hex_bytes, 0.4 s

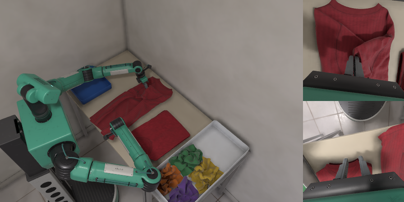R -182 1421 783, 7 100 5, -64 0 77, 30. L -44 1479 1296, 29 95 -8, 44 -21 -87, 3. Base. Camera 1543, 0 79 61, 100 0 0

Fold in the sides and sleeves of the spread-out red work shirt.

800800800800800800BAA80A6ED8BC6FD849808FB6800800800
